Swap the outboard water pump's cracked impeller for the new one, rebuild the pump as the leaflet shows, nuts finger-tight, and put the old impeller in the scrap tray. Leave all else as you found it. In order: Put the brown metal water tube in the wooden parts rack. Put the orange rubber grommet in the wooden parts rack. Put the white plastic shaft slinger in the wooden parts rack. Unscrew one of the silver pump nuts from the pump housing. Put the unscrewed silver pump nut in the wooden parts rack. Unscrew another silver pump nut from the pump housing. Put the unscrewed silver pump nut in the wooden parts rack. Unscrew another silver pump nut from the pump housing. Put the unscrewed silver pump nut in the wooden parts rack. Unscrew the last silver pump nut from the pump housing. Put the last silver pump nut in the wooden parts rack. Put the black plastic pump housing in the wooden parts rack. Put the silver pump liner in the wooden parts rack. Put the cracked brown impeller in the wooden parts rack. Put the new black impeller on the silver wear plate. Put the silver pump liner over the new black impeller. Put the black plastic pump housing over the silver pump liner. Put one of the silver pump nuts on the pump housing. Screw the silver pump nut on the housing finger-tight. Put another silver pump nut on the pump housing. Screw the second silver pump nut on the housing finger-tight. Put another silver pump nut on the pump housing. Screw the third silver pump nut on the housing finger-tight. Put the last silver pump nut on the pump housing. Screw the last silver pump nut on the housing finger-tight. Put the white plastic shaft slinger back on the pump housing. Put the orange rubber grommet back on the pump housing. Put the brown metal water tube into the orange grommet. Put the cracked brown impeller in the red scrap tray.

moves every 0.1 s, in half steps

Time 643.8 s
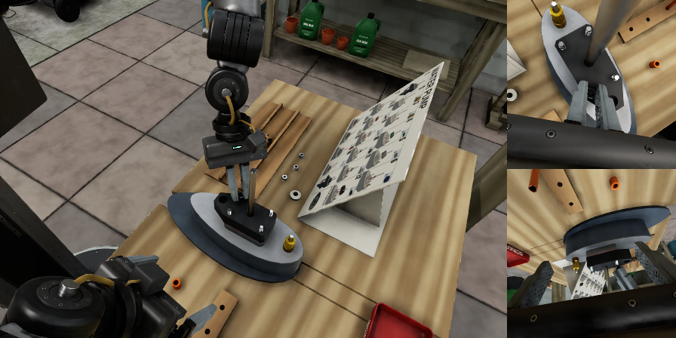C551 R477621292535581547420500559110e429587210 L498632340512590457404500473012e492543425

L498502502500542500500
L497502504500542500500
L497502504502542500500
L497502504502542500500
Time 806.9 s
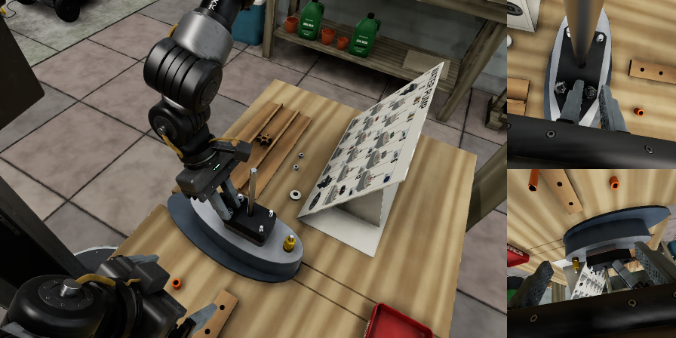C551 R477621292535581547420500559110e428586210 L494633332538590478450500413022e500536388

L502500500500456500500e496480420
L502500502500458500500
L499500504502458500500
L499500504502458500500
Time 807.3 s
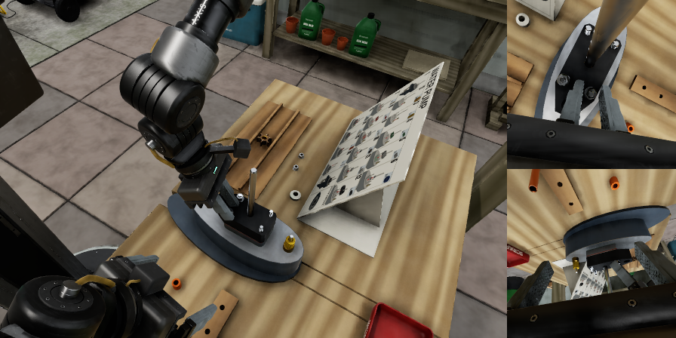C551 R477621292535581547420500559110e428586210 L494633333543590490478500402022e498533374

L500498502500456500500
L500500500500456500500
L498500500500458500500e481478438
L498500500500458500500e479472438
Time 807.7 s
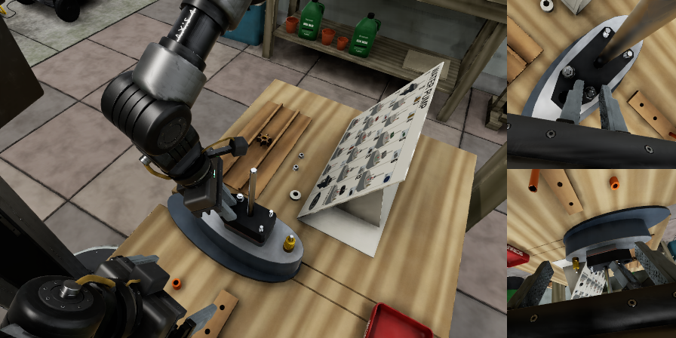C551 R477621292535581547420500559110e428586210 L494633333543590503508500400022e496530362

L500498500500458500500
L498498502500458500500
L499500504500458500500
L500500502500458500500e486492470
